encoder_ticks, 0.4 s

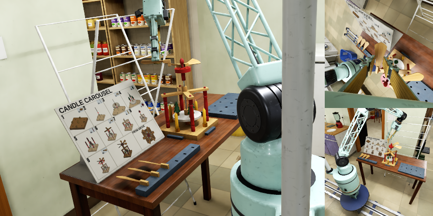R joints 49 33 82 12 90 -66, 536 -484 352, -12 45 -89, 22 -86 -46, 32. Torso joints 25. Base. Camera -14 800 579, 37 -87 -31, -93 -36 -11
2610,2424,2984,2181,3069,1295,32,25,0,0,2048

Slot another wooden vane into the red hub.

2633,2454,2939,2153,3100,1241,0,25,0,0,2048
